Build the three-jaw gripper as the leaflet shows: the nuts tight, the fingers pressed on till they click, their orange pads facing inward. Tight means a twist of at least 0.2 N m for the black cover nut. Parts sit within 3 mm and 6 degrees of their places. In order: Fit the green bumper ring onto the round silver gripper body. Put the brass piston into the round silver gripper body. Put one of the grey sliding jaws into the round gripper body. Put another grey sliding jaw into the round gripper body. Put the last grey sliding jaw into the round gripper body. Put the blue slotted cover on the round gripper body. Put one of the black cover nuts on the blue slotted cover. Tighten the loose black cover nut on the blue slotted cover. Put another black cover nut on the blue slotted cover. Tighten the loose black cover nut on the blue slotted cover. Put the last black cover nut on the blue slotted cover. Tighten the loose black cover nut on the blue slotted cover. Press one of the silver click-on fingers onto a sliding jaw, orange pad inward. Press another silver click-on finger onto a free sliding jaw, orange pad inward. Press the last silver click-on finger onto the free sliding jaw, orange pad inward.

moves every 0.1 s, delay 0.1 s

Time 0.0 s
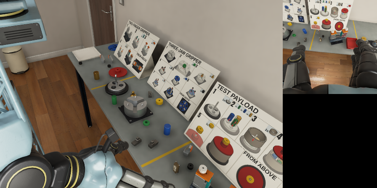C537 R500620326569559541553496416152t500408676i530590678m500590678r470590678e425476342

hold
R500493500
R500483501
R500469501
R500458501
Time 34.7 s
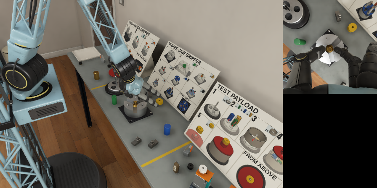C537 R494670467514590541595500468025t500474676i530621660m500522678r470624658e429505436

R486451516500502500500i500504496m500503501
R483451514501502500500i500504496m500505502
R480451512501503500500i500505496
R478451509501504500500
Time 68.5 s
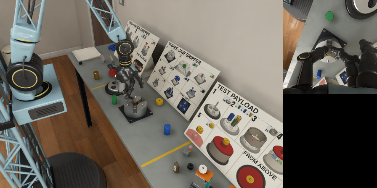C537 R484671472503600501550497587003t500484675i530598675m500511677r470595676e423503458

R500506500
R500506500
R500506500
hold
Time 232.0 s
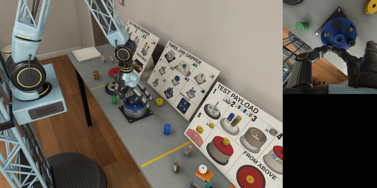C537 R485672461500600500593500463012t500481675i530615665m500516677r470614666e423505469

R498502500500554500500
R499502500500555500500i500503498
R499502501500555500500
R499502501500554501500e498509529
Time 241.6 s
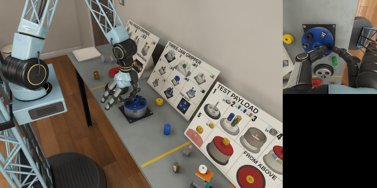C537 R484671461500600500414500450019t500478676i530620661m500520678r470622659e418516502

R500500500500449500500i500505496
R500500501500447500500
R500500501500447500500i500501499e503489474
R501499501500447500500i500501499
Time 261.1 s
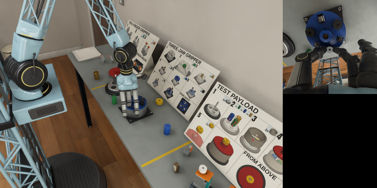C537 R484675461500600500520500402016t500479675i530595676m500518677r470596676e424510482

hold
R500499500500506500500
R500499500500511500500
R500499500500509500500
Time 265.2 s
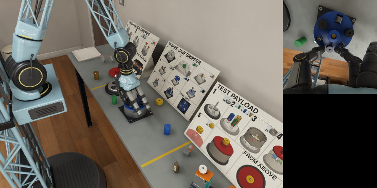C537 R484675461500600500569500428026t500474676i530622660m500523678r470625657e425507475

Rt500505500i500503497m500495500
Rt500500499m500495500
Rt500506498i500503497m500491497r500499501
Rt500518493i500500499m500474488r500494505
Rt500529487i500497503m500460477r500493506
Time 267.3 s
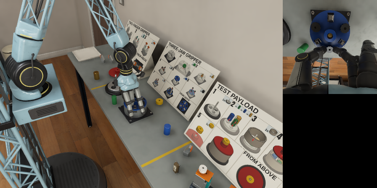C537 R484675461501600500546500411016t500479675i530608671m500518677r470599674e425508477

hold
hold
R500499499500507500500
R500499499500513500500
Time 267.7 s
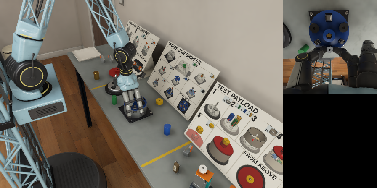C537 R484675461501600500542500409016t500479675i530608671m500518677r470594676e425508478

R500499499500511500500
hold
hold
Rt500523490m500466483
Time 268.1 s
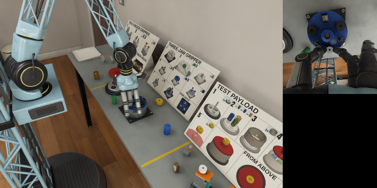C537 R484675461501600500532500405016t500479675i530608671m500518678r470594676e424509480

R500498499t500508497m500488495
Rt500499500m500500501
R500498499m500501500
hold
R500499501t500500499m500500499
Rt500498499i500502499m500503499r500504498
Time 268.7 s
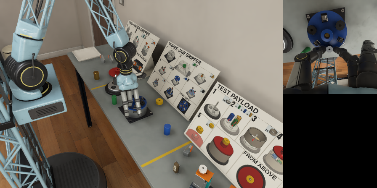C537 R484675461501600500531500405021t500476676i530608671m500520678r470594676e424508480

Rt500497499m500504499
Rm500504500
Rt500499500i500507495m500502500r500510495
Ri500511492r500514493
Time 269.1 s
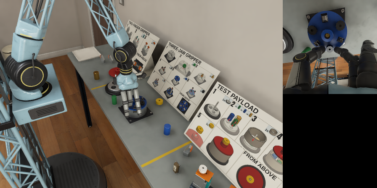C537 R484675461501600500531500405026t500474675i530608670m500523677r470597674e424508480

Rt500500501i500508494r500519489
Ri500506495m500500501r500514491
Ri500505496r500512491
R500495499r500508494
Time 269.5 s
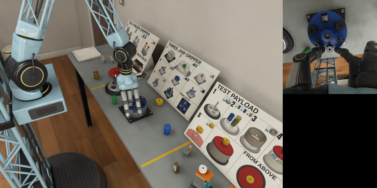C537 R484675461501600500531500405028t500473676i530616665m500525678r470616664e424508480

R500485499i500505496
R498476505500498500500t500499500i500505495m500501500r500502498
R494471517500492501500i500505496r500501499
R490473530500485501500i500505496r500503497
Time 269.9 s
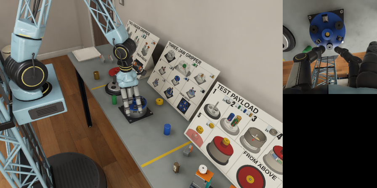C537 R484669461501600500532500405028t500473676i530621661m500525678r470623659e418506478

R485479541500478500500
R482486548500473500500i500503497
R481490552500472500500i500501499e478495500
R481493553500473501500
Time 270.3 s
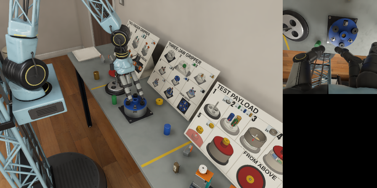C537 R478660477501600500557500418030t500472676i530625657m500526678r470623659e405501474

R480495553500474501500
R481497552501475501500
R481498552501475500500
R480499552501475500500
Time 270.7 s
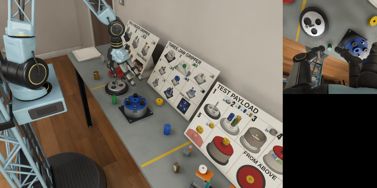C537 R470658498500600500584500445030t500472676i530625657m500526678r470623659e399500476

R480499553501475501500
R481500553501476501500
R481501552501476500500
R480502552501476500500
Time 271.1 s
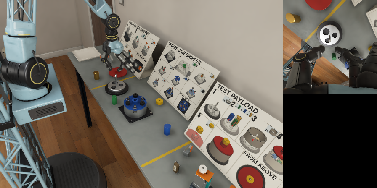C537 R463658517500600500597500474030t500472676i530625657m500526678r470623659e397501481

R480502552501476501500
R481503552501476501500e497509523
R481504552501476500500e497510524
R481505552501476500500
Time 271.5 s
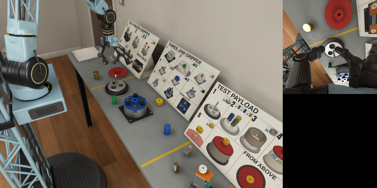C537 R454659542500600500599500513030t500472676i530625657m500526678r470623659e395504490

R481505552501476500500
R481506552501476501500
R481507552501476500500
R482508551501476500500
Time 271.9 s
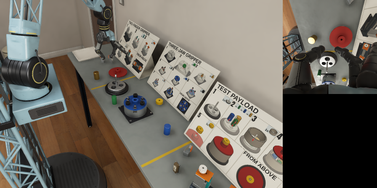C537 R445661563500600500588500547030t500472676i530625657m500526678r470623659e395509500

R481509551500476500500
R482510551500476500500
R482513551501475500500
R482516549501476501500e503522529
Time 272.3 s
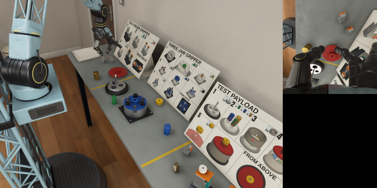C537 R437664585500600499567501574030t500472676i530625657m500526678r470622659e396516512

R483519545501478501500
R486520538501482500500
R491520525501490500500
R496515512502496500500
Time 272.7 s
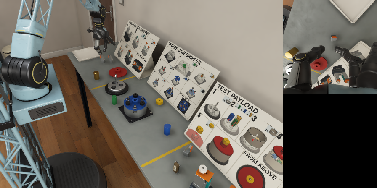C537 R430672603500600499540501592030t500472676i530625657m500526678r470623659e397526524

R499508504
R499502500
hold
hold
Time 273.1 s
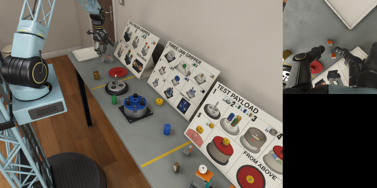C537 R429676607500600500536500593030t500472676i530625657m500526678r470623659e398529527

hold
hold
R501499499
R502499499
hold
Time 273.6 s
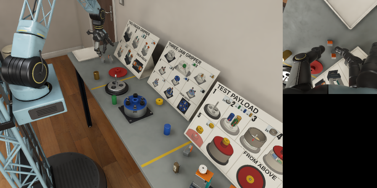C537 R429676607500600500537500593030t500472676i530625657m500526678r470623659e398528527

R501499500
hold
hold
hold
R500509500
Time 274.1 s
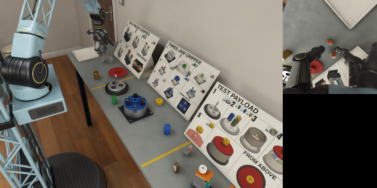C537 R429676607500600500537500593030t500472676i530625657m500526678r470623659e398528527

R501518500499500500500
R501524500
R501522500
R500518499
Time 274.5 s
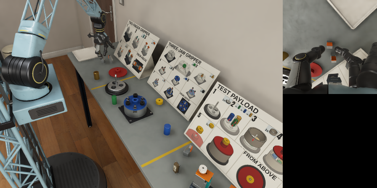C537 R429683607500600499537501593030t500472676i530625657m500526678r470623659e399532530

R500513500
hold
R500502500
hold
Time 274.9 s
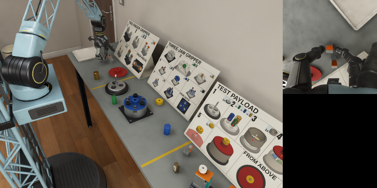C537 R429688607500600499537501593030t500472676i530625657m500526678r470623659e400535533

Rt500504500m500496500r500502498
Rt500505500m500494500
Rt500505500m500494500
Rt500505500m500494500
Rt500505500m500494500
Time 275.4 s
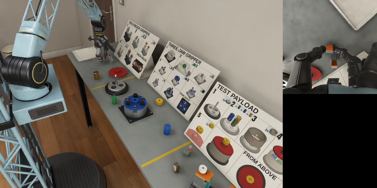C537 R429688607500600499537501593021t500476676i530625657m500521678r470622660e400535533

Rt500505500m500494500
Rt500501500m500498499
Rt500511496i500496503m500482492r500501499
Rt500522489i500493506m500466481r500498502
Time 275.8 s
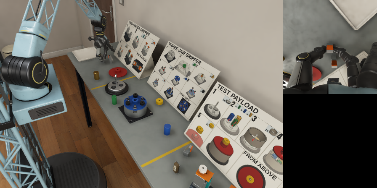C537 R429688607500600499537500593015t500479676i530625657m500517679r470621660e400535533

Rt500530484i500493506m500456473r500494505
Ri500492506r500492506
Ri500492506r500492506
Rt500528486i500492506m500456473r500494505
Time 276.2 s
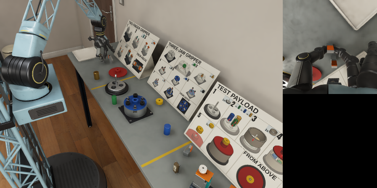C537 R429688607500600499537501593011t500482675i530617663m500516678r470616665e400535533

Ri500492505r500493504
Ri500492505r500496503
Ri500492505
Ri500492505
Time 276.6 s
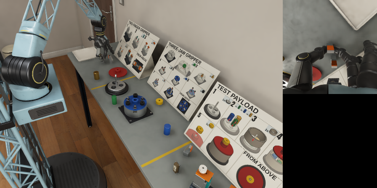C537 R429688607500600499537501593010t500482675i530607670m500516678r470605672e400535533

R499500500
hold
hold
hold
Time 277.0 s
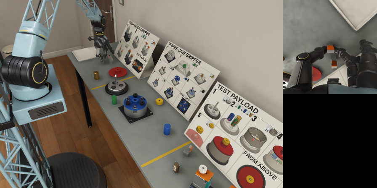C537 R429688607500600499537501593010t500482675i530599675m500516678r470608671e400535533

R500490500
R500481500
R500477500
R500481499
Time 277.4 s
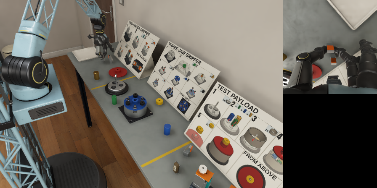C537 R429683607500600500537500593010t500482675i530599675m500516678r470608671e400533531

R501488500
hold
hold
hold
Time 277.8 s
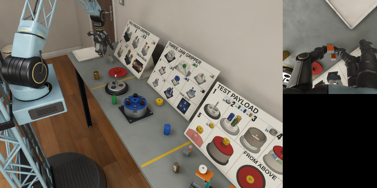C537 R429679607500600500537500593010t500482675i530599675m500516678r470608671e399530529

hold
R501489498
R503477496
R509464491500502500500
R515460484500505500500
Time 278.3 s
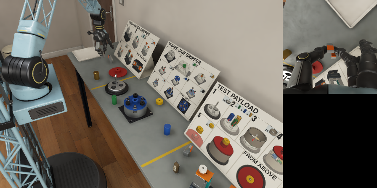C537 R430675606500600500537500593010t500482675i530599675m500516678r470608671e399528526

R523463475500508500500
R527470467500510499500
R530480461499512499500e500482475
R532487458499513499500e502485478
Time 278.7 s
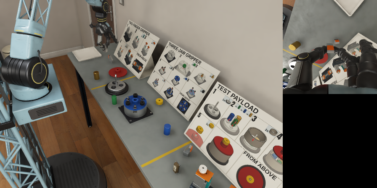C537 R438660597501600500546500589010t500482675i530599675m500516678r470608671e399519515

R532494455499512500500e505487479
R532497454500512500500e506489480
R530500453500512500500
R529501452499512499500
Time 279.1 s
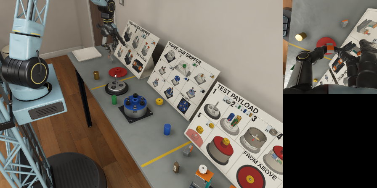C537 R451657579501600500561499579010t500482675i530599675m500516678r470608671e401513506

R528502452499512499500
R527503451499511499500
R526503451500511499500
R524503450500512499500
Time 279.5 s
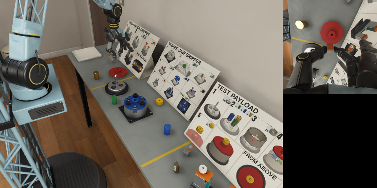C537 R463658559502600500574499568010t500482675i530599675m500516678r470608671e404510498

R523502450500512499500
R522502449499511500500
R521502449499511500500
R519502448500512499500
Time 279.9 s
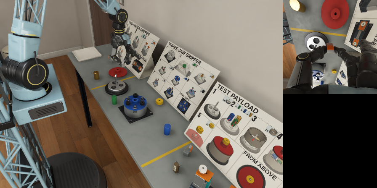C537 R473659539502600500584498555010t500482675i530599675m500516678r470608671e407507490

R517501448500512499500
R517500447500511499500
R516500447499511500500e503496486
R515499447499511500500e502496486
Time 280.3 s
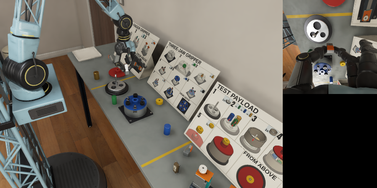C537 R481659517503600500592497540010t500482675i530599675m500516678r470608671e409504482

R513498447500511499500e503496485
R512498446500512499500e503495483
R511498445500512499500
R510498446499511500500
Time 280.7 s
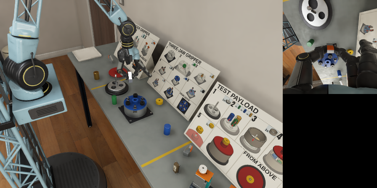C537 R486659498504600500596497527010t500482675i530599675m500516678r470608671e411502475

R509498446499511500500
R507498446500511499500
R507501447500511499500
R507504451499510499500
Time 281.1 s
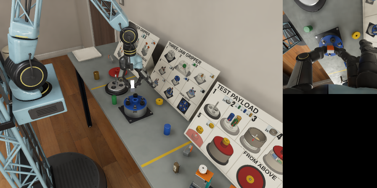C537 R490658473504600499600496508010t500482675i530599675m500516678r470608671e413501468

R506509464499506500500
R504511478499503500500
R503508490
hold
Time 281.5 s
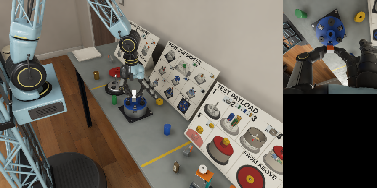C537 R493661458504600499600496499010t500482675i530599675m500516678r470608671e418502465

R500500500500500500500
hold
hold
hold
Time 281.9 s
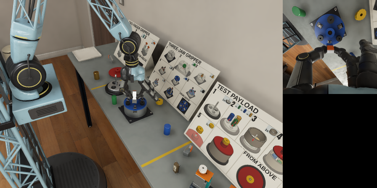C537 R493662456504600499600496498010t500482675i530599675m500516678r470608671e419503465

hold
R500506500
R501511500500500499500
R501513500
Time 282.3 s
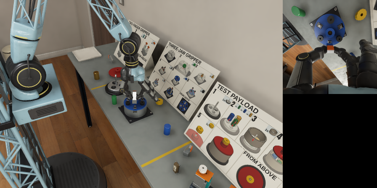C537 R493664456504600499600496498010t500482675i530599675m500516678r470608671e419503466

R500511499
R499510499
R500508500
R500504500
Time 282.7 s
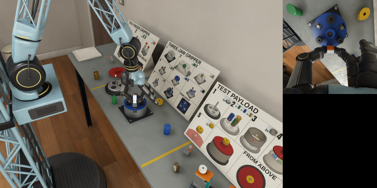C537 R494668456505600499600495498010t500482675i530599675m500516678r470608671e423505467

hold
hold
hold
R500502501
R500504501
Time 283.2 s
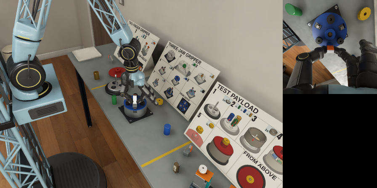C537 R494669456505600499600495498010t500482675i530599675m500516678r470608671e424505467

R500505501
R500505501
R500505501
R500505501
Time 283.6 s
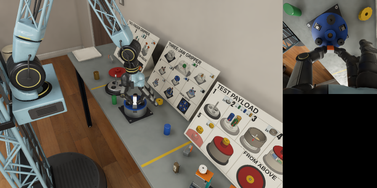C537 R494671456505600499600495498010t500482675i530599675m500516678r470608671e426506468

hold
hold
R500500501
R500497501
